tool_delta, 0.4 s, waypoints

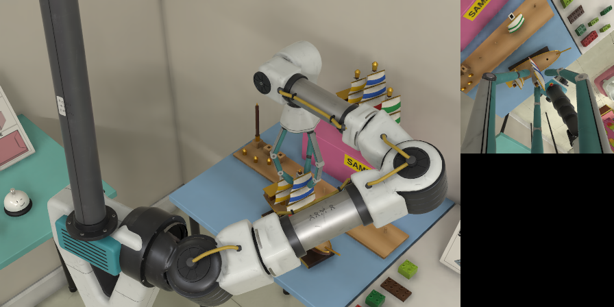R 122 1026 1079, 6 99 -11, -44 -7 -90, 38, tips 0 -25 199, 22 13 200, -22 13 199. Base. Camera 1230, -3 66 75, 100 4 0

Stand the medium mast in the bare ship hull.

R476469455500499498491t500503500i496497500m504498500 B500500500
